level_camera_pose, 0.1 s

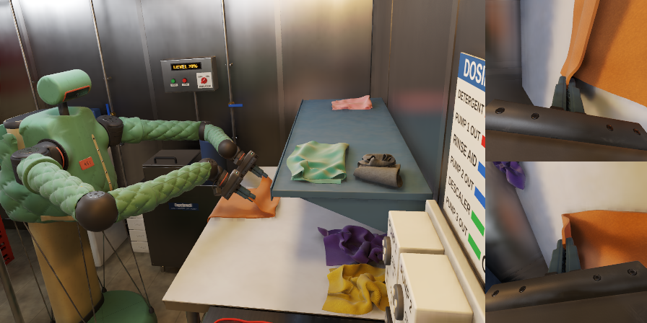R -15 672 1418, 79 60 -11, -60 80 8, 3. L 47 681 1648, 76 61 -24, -58 79 18, 3. Base. Camera 1646, -3 34 94, 100 8 0
R496668605579560489440580508003 L512670662576561476442579518003 B500500500

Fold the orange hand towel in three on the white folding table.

R496669604579560489441580508001 L511670662576560476442580518001
